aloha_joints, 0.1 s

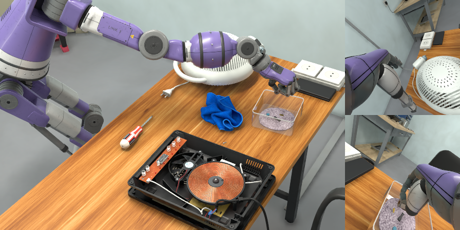R joints 90 22 -20 33 4 -48 39, 753 -419 78, 20 -6 -98, 78 -60 19, 0, tips 18 39 106, 19 52 108, 6 45 64, -11 42 57. L joints 101 4 -45 96 29 -115 52, 564 -24 300, 0 0 -100, -100 0 0, 96, tips 15 12 123, 21 -106 124, 4 -106 125, -13 -107 122. Torso joints 380. Camera 163 -1713 1115, 12 77 -62, 98 -19 -4
[1.759, 0.078, -0.791, 1.671, 0.507, -2.010, 0.907, 1.00, 0.015, 0.012, 0.123, 0.021, -0.106, 0.124, 0.004, -0.106, 0.125, -0.013, -0.107, 0.122, 1.565, 0.391, -0.353, 0.583, 0.070, -0.844, 0.689, 0.00, 0.018, 0.039, 0.106, 0.019, 0.052, 0.108, 0.006, 0.045, 0.064, -0.011, 0.042, 0.057, 0.380]

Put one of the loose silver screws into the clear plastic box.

[1.759, 0.078, -0.791, 1.670, 0.508, -2.010, 0.907, 1.00, 0.015, 0.012, 0.123, 0.021, -0.106, 0.124, 0.004, -0.106, 0.125, -0.013, -0.107, 0.122, 1.562, 0.390, -0.356, 0.585, 0.061, -0.840, 0.697, 0.00, 0.018, 0.042, 0.104, 0.020, 0.048, 0.106, 0.006, 0.045, 0.064, -0.011, 0.042, 0.057, 0.380]
